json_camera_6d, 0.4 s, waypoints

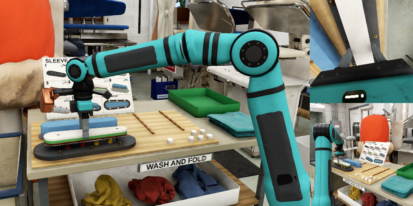R -252 100 1064, -4 96 29, 37 28 -88, 56. Base. Camera 490, 4 -96 -29
{"arm": {"position": [-0.252, 0.100, 1.064], "rotation": [0.927, -0.073, 0.368, 0.373, 0.281, -0.884], "gripper": 0.056}, "base": [0.000, 0.000, 0.000]}

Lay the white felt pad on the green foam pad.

{"arm": {"position": [-0.253, 0.100, 1.065], "rotation": [0.927, -0.072, 0.369, 0.374, 0.281, -0.884], "gripper": 0.069}, "base": [0.000, 0.000, 0.000]}
